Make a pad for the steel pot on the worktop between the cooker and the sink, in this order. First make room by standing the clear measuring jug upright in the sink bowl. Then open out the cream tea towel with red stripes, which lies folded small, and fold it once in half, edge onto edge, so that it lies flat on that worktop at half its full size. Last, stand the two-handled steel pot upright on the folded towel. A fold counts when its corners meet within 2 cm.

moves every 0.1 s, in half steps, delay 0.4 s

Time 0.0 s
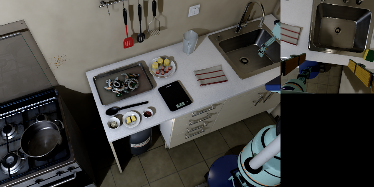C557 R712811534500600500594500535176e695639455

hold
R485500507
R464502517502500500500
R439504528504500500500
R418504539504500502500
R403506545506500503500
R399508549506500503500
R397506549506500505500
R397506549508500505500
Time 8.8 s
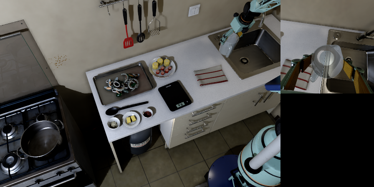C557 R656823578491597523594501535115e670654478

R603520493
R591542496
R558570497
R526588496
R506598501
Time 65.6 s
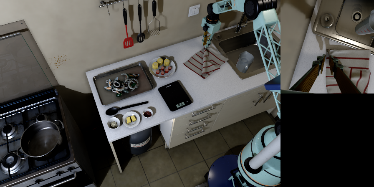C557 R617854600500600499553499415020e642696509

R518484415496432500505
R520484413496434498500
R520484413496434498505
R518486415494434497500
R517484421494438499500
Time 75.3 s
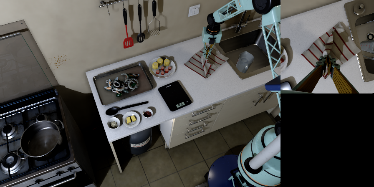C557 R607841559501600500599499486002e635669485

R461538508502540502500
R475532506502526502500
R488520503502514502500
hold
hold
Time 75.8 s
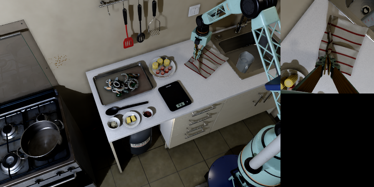C557 R591848562501600499577499436002e625678489

hold
hold
hold
R492512499
R484522501
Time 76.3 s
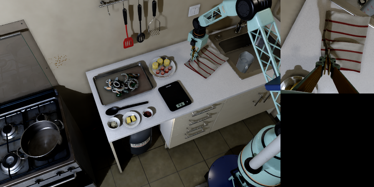C557 R588852563501600500568500426002e622681491

R480528500
R482524500
R484520501
R486518501500500502517
hold
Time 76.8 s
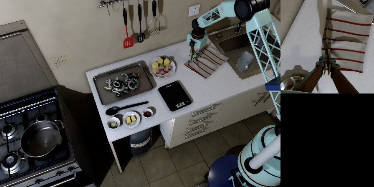C557 R586855563500600500568500426002e621683491

R496502504
R487498515
R475500528
R467500533
R467494533
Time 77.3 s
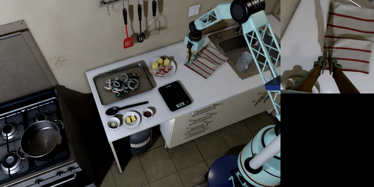C557 R582860563500600499568500426013e618687493

R476474524
R491452513502500500504
R516430496
R542428480502500500509
R563434468
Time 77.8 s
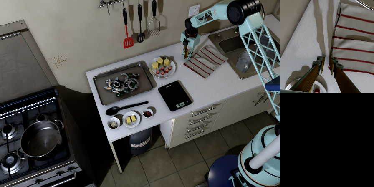C557 R575858571500600499568499426020e615692495

R572436460498502500505
R576442461
R576444461496502500504
R570446462
R559454469
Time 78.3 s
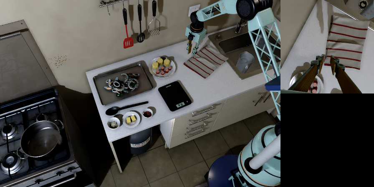C557 R584841567500600501568501426032e621679488

R544466476496500496500
R532478485
R515490493
R504498498498500498503
R500502500498500498503
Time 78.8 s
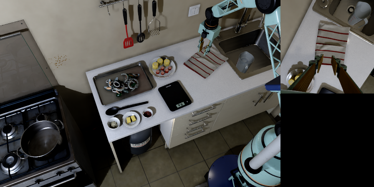C557 R602827557498600501567502426038e635662478

R500500500498500498503
R500500500498500500503
hold
R500500500
hold
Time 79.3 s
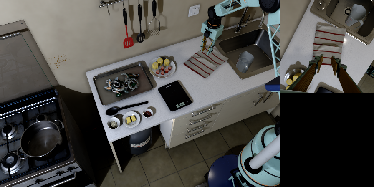C557 R605825556500600500567500426041e637659476

hold
hold
R502526498500500500515
R502556498500500500540
R502584498500498500540
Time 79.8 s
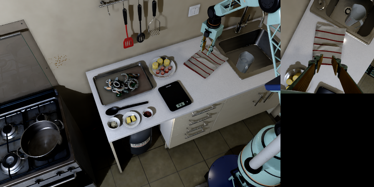C557 R605825556500600500567500426041e637660476

R502590496502498500540
R504584496502498500533
R502568498
R500550500
R500540498
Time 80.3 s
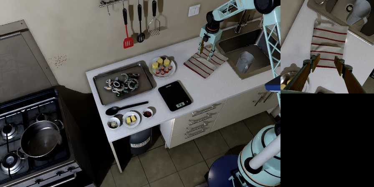C557 R606838555500600499567499426074e635665481

R500536500
R502536498
R500534500
R498530498
R485520493502508500500
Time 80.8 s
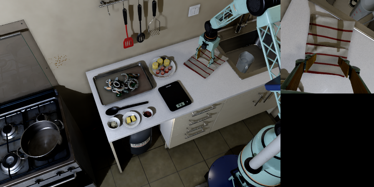C557 R606854555500600499568500427100e632674489

R469508487502518500500
R456504480500526500500
R454504480500528500500
R459504482500524500500
R469504487500518500500
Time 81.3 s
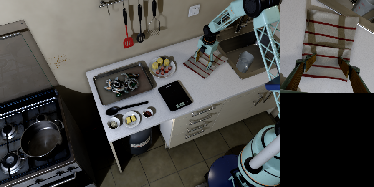C557 R604860554500600500565500424100e630679492

R485504493
R494500495
R500478498
R501450494500500502490
R504418480500500502483
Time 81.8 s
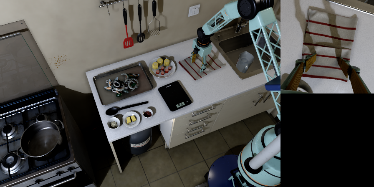C557 R594860550501600501548500412100e623679489

R507402469498500500464
R508394459
R508394455498500500474
R508400457
R510410461496500498486
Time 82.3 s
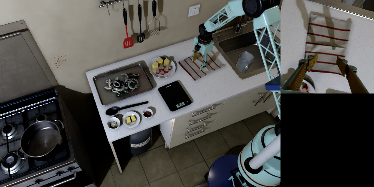C557 R595848547500600501548501412080e625671483

R507432470
R504454478
R503478490
hold
R500500502
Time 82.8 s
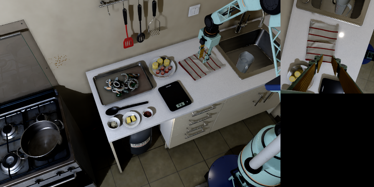C557 R597822536499600502548502412040e633652464

hold
hold
B500504500
B500510500
B500518500
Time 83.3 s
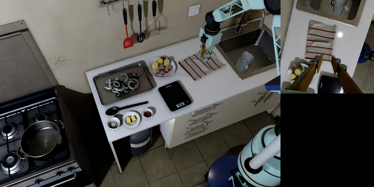C557 R597818534500600500548500412040e634649460

B500526500
B500533500
B500539500
B500545500
B500551500
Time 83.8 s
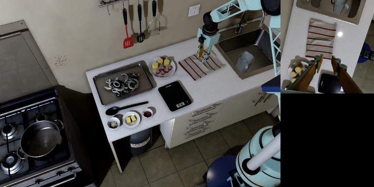C557 R592818532500600500548500412040e631649459

B500555501
B500559501
B500563500
B500566500
B500568500
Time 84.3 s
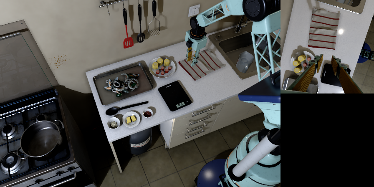C557 R570818524500600500548500412040e610649452

B500569500
B500569500
B500568500
B500566500
B500564501
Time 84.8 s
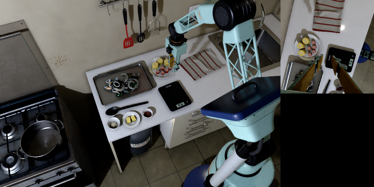C557 R538818512500600500548500412040e578649440

B500561501
B500557500
B500552500
B500547500
B500542500
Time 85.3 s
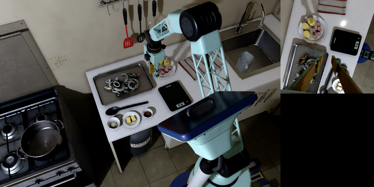C557 R504818499501600500548500412040e544649427

B500536500
B500528500
B500521500
B500514500
hold
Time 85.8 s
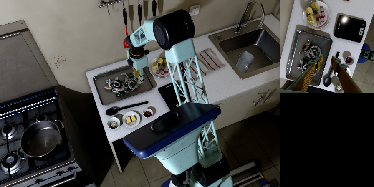C557 R480818490501600500548500412040e519649417

hold
hold
hold
hold
hold
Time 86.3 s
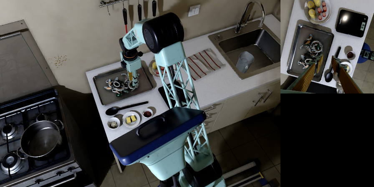C557 R472818487501600500548500412040e509649414

R481500484
R461500466500498500503
R439500446500496500500
R426500435500496500504
R416500426500496500500
R413500424500494500505
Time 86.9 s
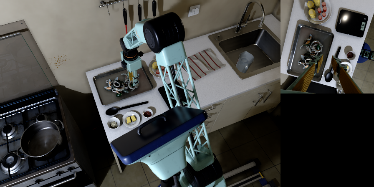C557 R472818487500600500548500412040e509649413

R413502424498494502500
R413502424498496502500
R415502424498496502500
R413500422498494504503
R413500424496494504500
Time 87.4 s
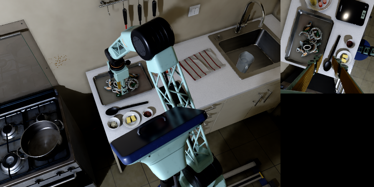C557 R452818469501600501552500414045e498647403

R413502424496496504500
R413502424498496502500
R413502424498494502503
R413500424
R413502424496496504500
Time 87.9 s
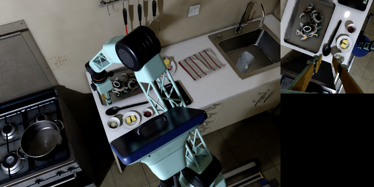C557 R429818448501600501556500417048e485647392

R413500424498494504500
R413502424498494504503
R413502424498496504500
R413502424498496504500
R413500424498494504500
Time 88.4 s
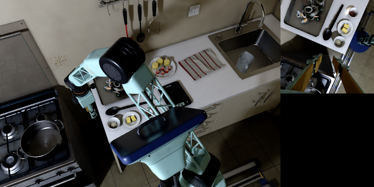C557 R405818428502600501559500419051e472649381

R413502424496494504503
R413502424496496504500
R413502424498496504500
R413502424498494504500
R413502426498494502503
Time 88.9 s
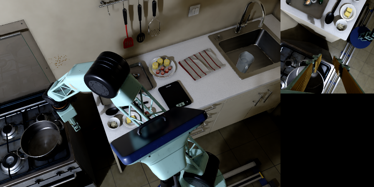C557 R384818409501600501562500422054e460653370

R420502434
R431502441500496504500
R452502457
R468500473
R485500491
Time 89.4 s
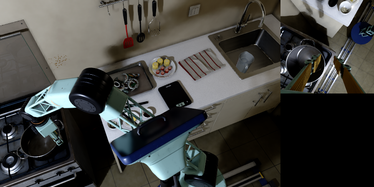C557 R359819386502600501566499425060e446661359

R494500499
R500500502
hold
hold
hold
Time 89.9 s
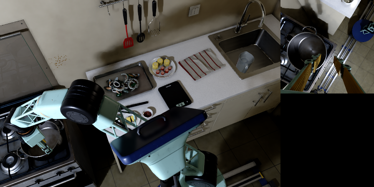C557 R347819376501600501568500426060e440666353

R496522504
R491546507
R487566509
R489570507
R494570503
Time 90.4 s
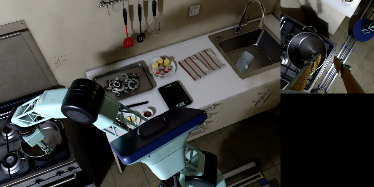C557 R347819376500600500567500426060e440665354

R498572500
R500570498
R500568500
R500568500
R500566500
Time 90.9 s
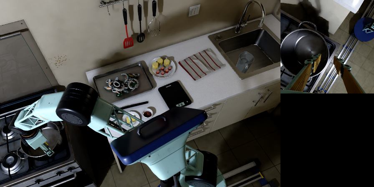C557 R345835378501600500567499426060e432675356

R502554500
R500540500
R500520500
R500506500
hold
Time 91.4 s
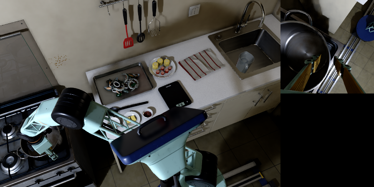C557 R345853378501600500567500426060e425685358

hold
R500500500500500500460
R500500500500500500460
R500500500500500500460
R500500500500500500460
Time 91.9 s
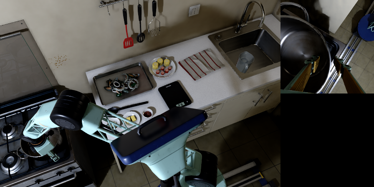C557 R345859378500600500567500426060e423688359

R500500500500500500465
hold
hold
hold
hold
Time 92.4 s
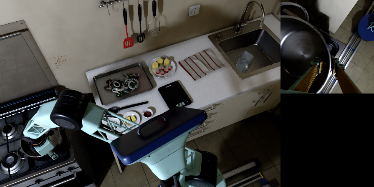C557 R345859378500600500567500426021e423688359

hold
R504476502
R506452503502498502500
R512424505
R509410513509500509500
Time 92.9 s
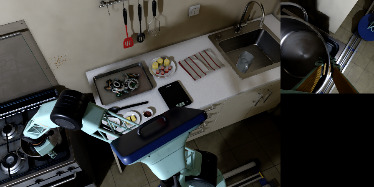C557 R345859378500600500567500426004e423688358

R521394516511502511500
R532400519513502511500
R553420531
R574446543
R593468555506502503500
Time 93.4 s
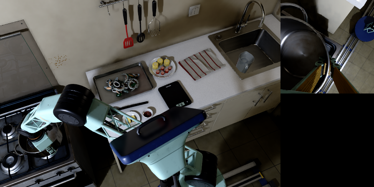C557 R347844379501600499568499426004e429680359

R607482562506506503500
R613490565
R614492565506504501500
R615492563508504499500
R613492565508506499500
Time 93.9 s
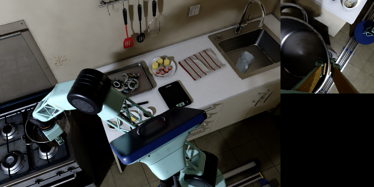C557 R366830389497600501567503426004e446663361

R613492565
R613492565508502501500
R614492565510504501500
R614492565510506501500
R615492563
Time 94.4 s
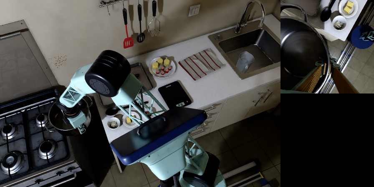C557 R396830406497600500564502423004e462653372

R613492565508504499500
R613492565
R614494567510504501500
R616492565510504501500
R614492565510506499500
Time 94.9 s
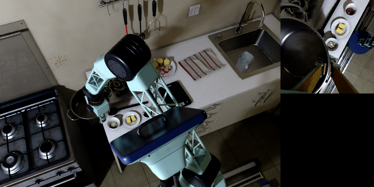C557 R426830423496600500563502422004e478646383

R614492565
R614494565510504499500
R614494567510504501500
R614492567510504501500
R614492567510504499500
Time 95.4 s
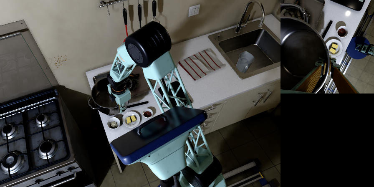C557 R456830440497600500560502420004e495643394

R614492565510506499500
R614492565
R614492567512504501500
R614494567
R614494567512504499500
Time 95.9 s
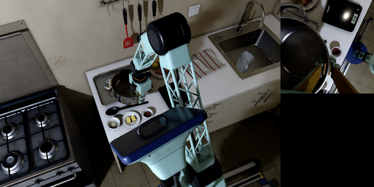C557 R486830457497600499557501418004e513642405

R614494565512504499500
R614492567512506499500
R613494565
R612492567510504501500
R612494567510504501500
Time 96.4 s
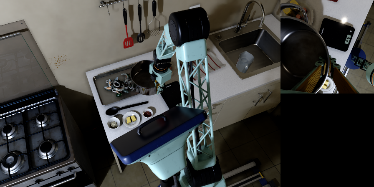C557 R517829474497600500555501417004e531643414

R612494567
R612494567514504499500
R612492567514504499500
R612494567512504501500
R610494566512504501500
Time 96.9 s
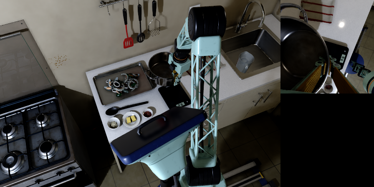C557 R547829491497600499552500415004e549648423

R612494567
R610492566514504501500
R610496566512504501500
R609502564512504501500
R595516557514504501500
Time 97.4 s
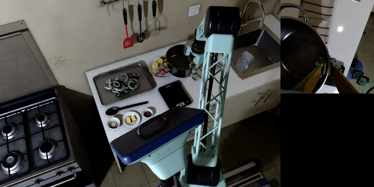C557 R577829508498600499550500413004e566655431

R580530548
R561544540
R549552533
R538558526510500501500
R528558519
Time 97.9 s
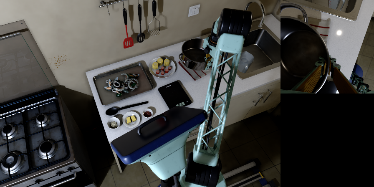C557 R605832523498600500547501412004e583665440

R519548514
R511532509
R503510506
R498498504
R496492502
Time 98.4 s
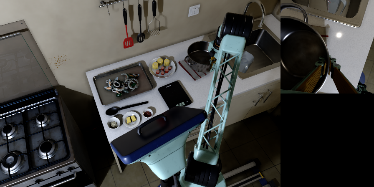C557 R617849530499600500546500411004e592679450

hold
R498494500511500507500
R498492500513500507500
R500494500511500507500
R498498500
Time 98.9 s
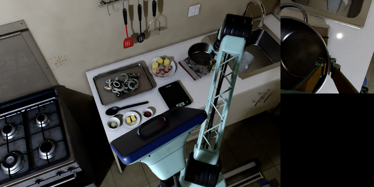C557 R618852531500600501547501412004e593682452

R500504500
R498504502510500505500
R498502502
R498502500
R498504500
